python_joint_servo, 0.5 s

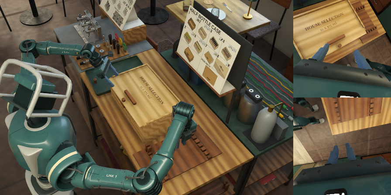R joints 119 55 -101 84 -75 105 -54, 481 -351 385, -1 0 -100, 99 -12 -1, 24. L joints 120 63 -112 110 -74 54 -4, 501 212 328, 39 -43 -82, -74 -68 0, 80. Torso joints 507. Base. Camera -102 -911 1483, 41 56 -72, 81 -59 0
right.servo_j([2.080, 0.968, -1.767, 1.465, -1.304, 1.830, -0.951])
right.gripper.move(0.024)
left.servo_j([2.089, 1.094, -1.963, 1.911, -1.285, 0.950, -0.072])
left.gripper.move(0.080)
torso.move(0.507)
base.move(0.000, 0.000, 0.000)

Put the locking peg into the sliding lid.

left.servo_j([2.093, 1.095, -1.957, 1.906, -1.276, 0.963, -0.077])
